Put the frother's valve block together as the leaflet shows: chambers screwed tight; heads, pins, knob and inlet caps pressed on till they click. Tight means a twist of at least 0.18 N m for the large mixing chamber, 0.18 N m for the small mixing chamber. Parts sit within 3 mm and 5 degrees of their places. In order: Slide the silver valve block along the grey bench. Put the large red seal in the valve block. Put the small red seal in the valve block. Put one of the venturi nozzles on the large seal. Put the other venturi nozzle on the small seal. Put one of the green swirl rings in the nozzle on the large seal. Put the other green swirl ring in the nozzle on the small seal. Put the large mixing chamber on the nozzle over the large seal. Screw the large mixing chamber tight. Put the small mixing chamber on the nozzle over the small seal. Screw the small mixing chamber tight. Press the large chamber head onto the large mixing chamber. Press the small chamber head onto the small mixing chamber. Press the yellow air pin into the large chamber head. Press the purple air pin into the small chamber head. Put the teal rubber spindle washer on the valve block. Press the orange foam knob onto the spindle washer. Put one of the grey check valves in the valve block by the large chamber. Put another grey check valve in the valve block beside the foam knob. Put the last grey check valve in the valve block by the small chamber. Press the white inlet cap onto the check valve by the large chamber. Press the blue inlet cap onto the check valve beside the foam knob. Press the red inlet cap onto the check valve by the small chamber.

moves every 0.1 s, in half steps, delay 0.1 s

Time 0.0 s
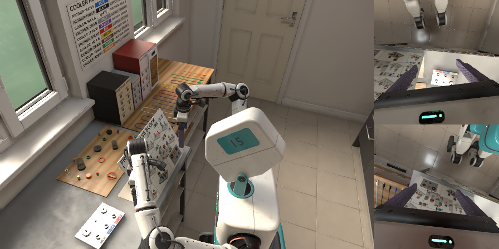C541 R501737501500600500489500401128e567689531 L463734412500600500489500401128e484700347

hold
R500496500 L500496500
R500488500e500488500 L500488500e500488500
R500478500e500476500 L500478500e500476500
R500468500e500466500 L500468500e500466500
R500458500e500460500 L500458500e501460502
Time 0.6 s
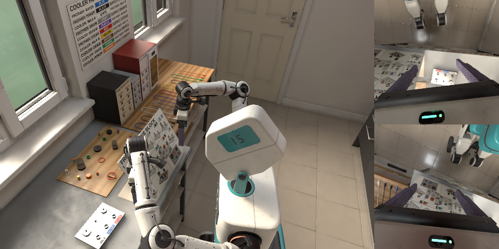C541 R501734501500600500489500401128e567686531 L463731411500600500489500401128e484697348

R500450500e499456498 L500450500e501454504
R500452500e499456498 L500452500e501456504
R500458500e500458500 L500458500e501460502
R500462500e500460500 L500462500e500460500
R500460500e500460500 L500460500e500460500
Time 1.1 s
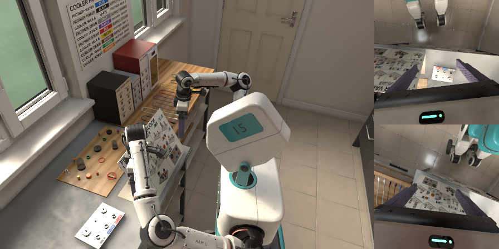C541 R501721501500600500489500401128e567675530 L463718412500600500489500401128e485686348

R500458500e500460500 L500458500e500460500
R500462500e500460500 L500462500e500462500
R500462500e500462500 L500462500e500462500
R500464500e500462500 L500464500e499462498
R500462500e500462500 L500462500e499462498
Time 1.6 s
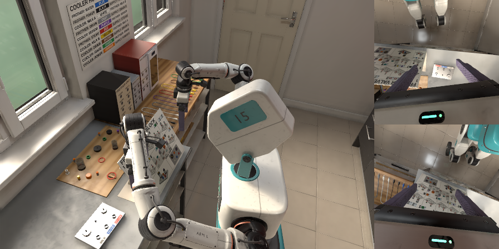C541 R501709501500600500489500401128e567663530 L463707412500600500489500401128e485675348

R500462500e500462500 L500462500e500462500
R500462500e500462500 L500462500e500462500
R500462500e500462500 L500462500e500460500
R500462500e500462500 L500462500e500462500
R500462500e500462500 L500462500e500462500
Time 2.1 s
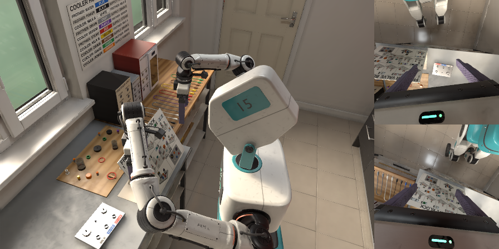C541 R501699501500600500489500401128e567653530 L463696412500600500489500401128e485664348

R500462500e500462500 L500462500e500462500
R500466500e501464502 L500466500e499464498
R500476500e500468504 L500476500e496470495
R500488500e500482504 L500488500e496482495
Re501494502
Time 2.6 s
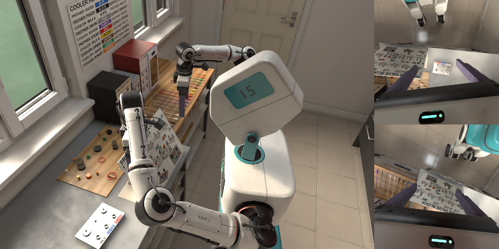C541 R501690501500600500489500401128e567642531 L463687412500600500489500401128e484654348

hold
hold
R500498500 L500498500
hold
B500500498
B500500493
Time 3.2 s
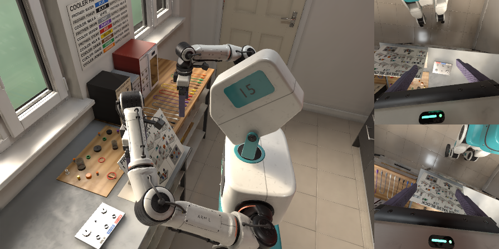C541 R501690501500600500489500401128e567642531 L463687412500600500489500401128e484653347

B500500485
B500500476
B500500469
R501500502 L501500502 B500500462
B500500455
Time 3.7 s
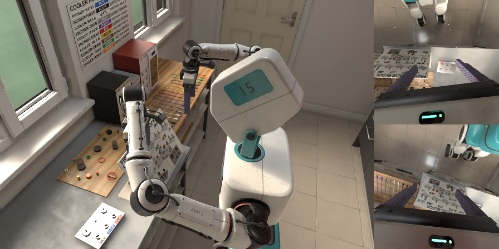C541 R509690506500600500481500402128e576642531 L464687421500600500481500402128e480653354

R503500501 B500500448
B500500442
L501498502 B500500437
B500500433
B500500428
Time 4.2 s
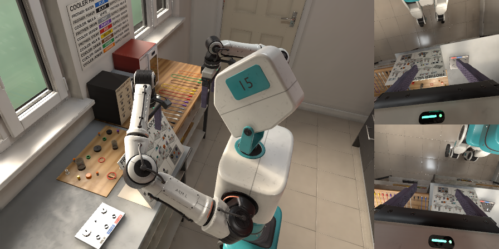C541 R533690518500600500460500409128e602642528 L470687445500600500460500409128e471653375

B500500425
B500500423
L500500500 B500500421
B500500419
B500500419
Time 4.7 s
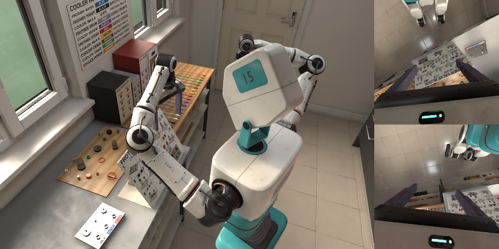C541 R568690525500600500434500425128e636642514 L486687474500600500434500425128e467653406

B500500420
L500500500 B500500422
B500500424
B500500427
B500500431
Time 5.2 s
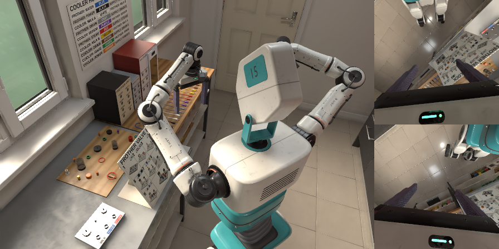C541 R604690521500600500415500448128e666642490 L511687497500600500415500448128e472653438

B500500435
B500500440
B500500446
B500500452
B500500459
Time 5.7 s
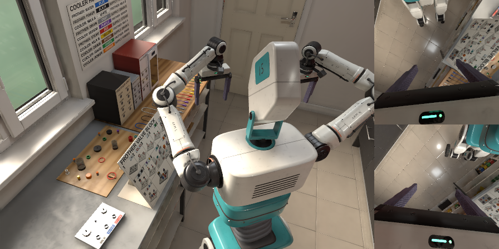C541 R630690511500600500405500470128e684642465 L534687509500600500405500470128e483653462

L498500500 B500500466
B500500473
B500500481
R498500502 B500500489
L498500498
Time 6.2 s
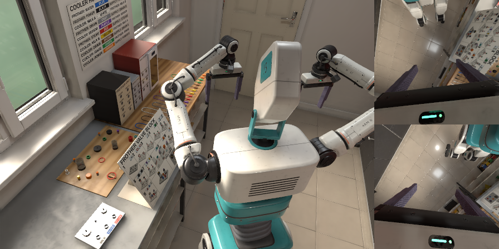C541 R641690504500600500402500480128e690642451 L545687513500600500402500480128e490653473

hold
hold
hold
hold
E509500
E529501
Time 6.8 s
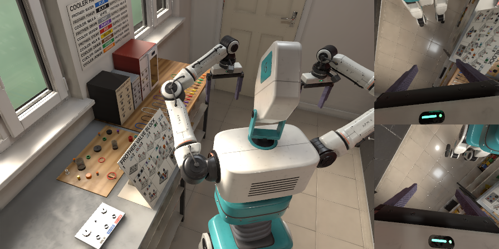C541 R641690504500600500402500480128e690642450 L545687513500600500402500480128e490653473

E558501
E589502
E617503
E638503
E651504
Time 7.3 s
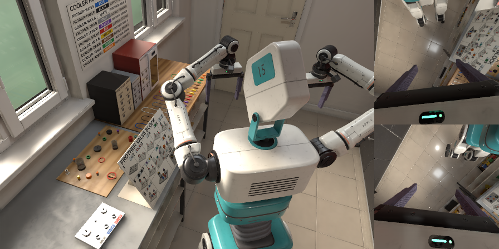C541 R641690504500600500402500480128e690642450 L545687513500600500402500480128e490653473

E656504
E652504
E639503
E619503
E591502
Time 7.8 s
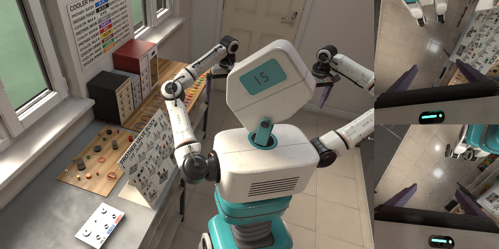C541 R641690504500600500402500480128e690642450 L545687513500600500402500480128e490653473

E559501
hold
hold
hold
hold
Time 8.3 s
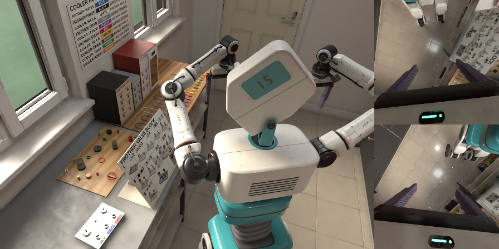C541 R641690504500600500402500480128e690642450 L545687513500600500402500480128e490653473

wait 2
L498502498
L485508492500498500500e479496491
L468516484500494500495e459490481
L446526473500492500500e433484462
L427538463500490500492e414482445
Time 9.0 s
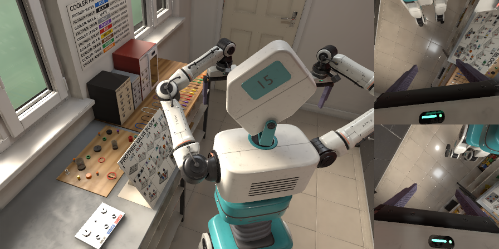C541 R641690504500600500402500480128e690642450 L540690510500600500403500478128e485652471

L418542458500488500500e411484435
L416544456498488500497e415502438
L416544456498488500500e420522444
L416544456498486500496
L416544456498484500500
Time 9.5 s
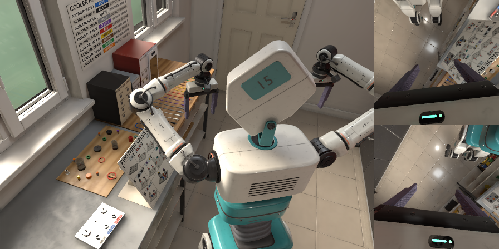C541 R641690504500600500402500480128e690642450 L517702498500600501406500466112e462652454

L416544456500484500495
L416544456498484500500
L416544456498484500496
L419544452498484502500e454538423
L421542448498482502495e459538417
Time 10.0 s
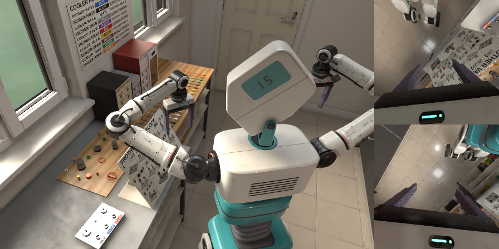C541 R641690504500600500402500480128e690642450 L494715486501600501412501452104e443664435

L424540443500482500500
L426540439500482500495
L429538433498480502500
L434536428498480502495
L440534423498482500500
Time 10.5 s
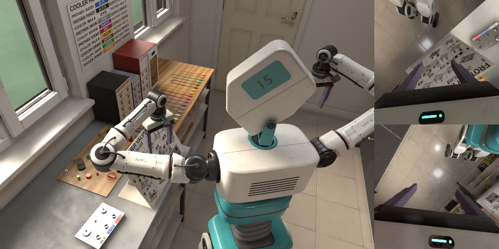C541 R641690504500600500402500480128e690642450 L473726468500600501423501437088e434677409

L443530419498482500496
L447528416498482502500
L452530413498482502500
L454530411500482500500
L452528411500482500500e557522392
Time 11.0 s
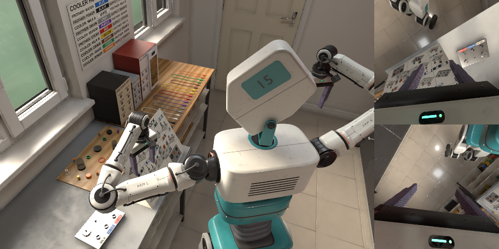C541 R641690504500600500402500480128e690642450 L458735445500600501435501424085e439693379

L452530411498482500500e565496393
L454532413498482500500e573476398
L452534413498482502500e580462405
L450536414498484502500e577464425
L453542419500486502500
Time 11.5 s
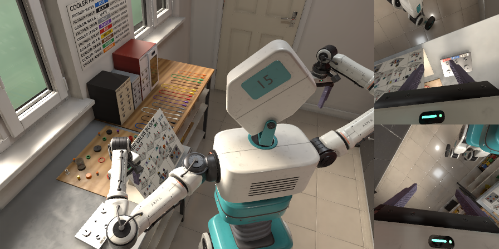C541 R641690504500600500402500480128e690642450 L445744420500600500449500414085e459692350

L456552425500486500500
L464566438498486500500
L472576453498488502500e532516482
L484574472500488502500e521518489
L492562487500488502500e510516497
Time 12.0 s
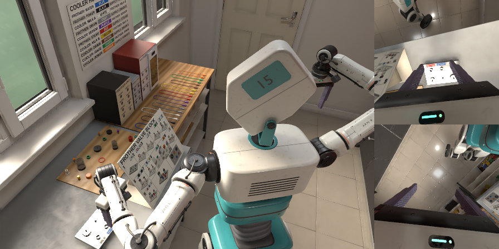C541 R641690504500600500402500480128e690642450 L435762403500600500460500408085e474692339

L497544494498492502500e502506500
L500528498500494500500e496494502
L500514500500496500500e496490501
hold
hold
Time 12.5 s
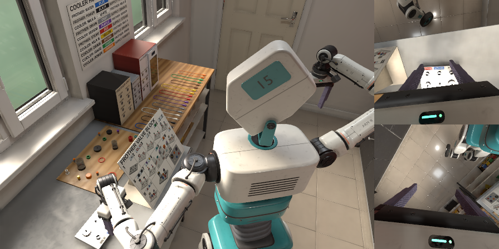C541 R641690504500600500402500480128e690642450 L435771401500600500466500406085e475693338

hold
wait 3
L496512499500502500500e494488503
L492528497500506500500e487474506
L487546496500510500500e476462513
L487558496500514500500e466460521
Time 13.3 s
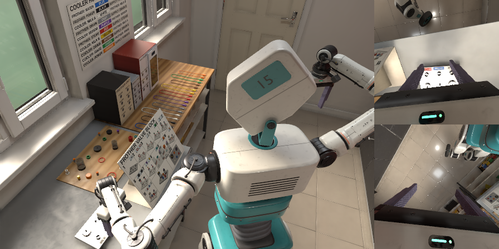C541 R641690504500600500402500480128e690642450 L433775401500600500463500407085e473690339

L492558497500510500500e470476520
L496552499e478494515
L498536500
L498522500
L498512500
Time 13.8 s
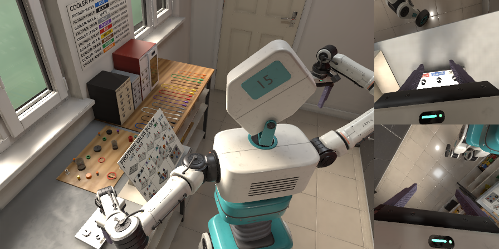C541 R641690504500600500402500480128e690642450 L431788401500600500458500409085e466685344

hold
hold
L496498502
L491498505
L489500506
L488500504
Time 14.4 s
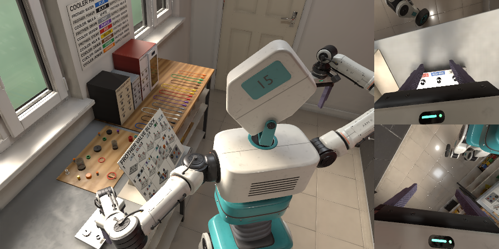C541 R641690504500600500402500480128e690642450 L430789401500600500458500409085e465686345

L488500504
L483500508
L468500514
L450500523501498504500
L431500531e471514526
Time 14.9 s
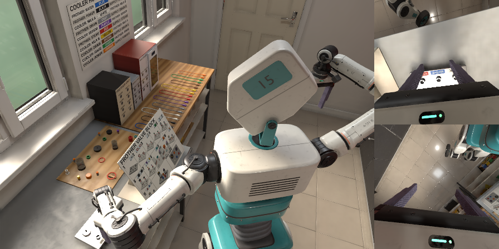C541 R642690504500600500402500480128e690642450 L429789402503600499458500409085e462686347

L439500528502496504500e473514526
L437500528503496506500e473516528
L439500528e470508532
L437500530e470504534
L437500530501498506500e472508534
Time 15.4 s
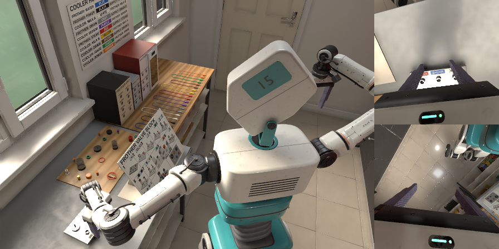C541 R642690504500600500402500480128e690642450 L415789408502600499460500408085e454689354

L437500530
L439500528502498504500
L443500528502496504500
L449500525
L460500519
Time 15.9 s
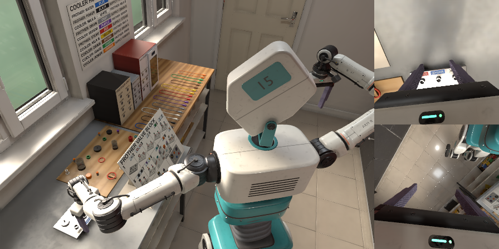C541 R641690504500600500402500480128e690642450 L402789414503600499462500407085e446691364

L470500514501500506500
L481500511
L485500508
hold
hold
L502498500
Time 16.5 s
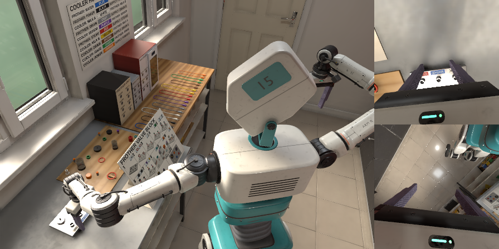C541 R642690504500600500402500480128e690642450 L397789416502600499462500407085e444691368

L515492494
L521460491
L513424494500500502492e524494465
L504408503500498500500e517496476
L498406514500496498484e501490496
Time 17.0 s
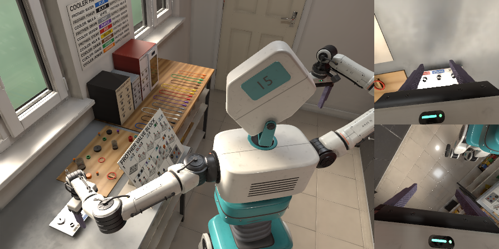C541 R641690504500600500402500480128e690642450 L400780415499600500462500407085e448690361

L490414536500494498500e486490518
L483424559500492500476e473496540
L477440574498488500500e463496559
L475454584498486498500e459498576
L475462590500486500500
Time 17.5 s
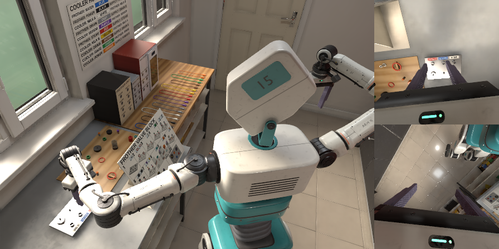C541 R641690504500600500402500480128e690642450 L397758427500600500469500405061e444688368

L473466590500488500500
L478472578500490500500
L482476565500492502500
L486482546
L492490529500498500500
